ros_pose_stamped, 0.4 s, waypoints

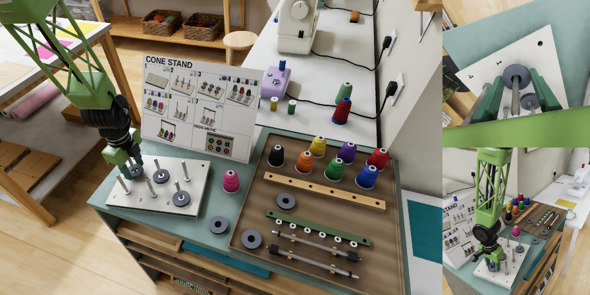R 762 245 41, 0 0 -100, 100 9 0, 51. Camera 435 -260 683, 60 34 -73, 44 -90 -6
pose: {position: {x: 0.7618, y: 0.2454, z: 0.0406}, orientation: {x: 0.674, y: 0.739, z: 0.000, w: 0.000}}
gripper: {position: 0.0506}

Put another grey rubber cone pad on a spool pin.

pose: {position: {x: 0.7614, y: 0.2451, z: 0.0371}, orientation: {x: 0.674, y: 0.739, z: 0.000, w: 0.000}}
gripper: {position: 0.0396}
